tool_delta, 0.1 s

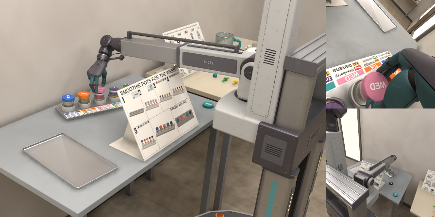R -267 821 1887, 0 100 0, -44 0 -90, 51, tips 15 13 122, 24 80 123, 6 80 123, -8 29 64, -17 31 56. Base. Camera 914, 3 44 90, 100 -6 0

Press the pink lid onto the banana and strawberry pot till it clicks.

R500500502500500500485t501521495i498487499m500488497r500500499l500500501 B500500500
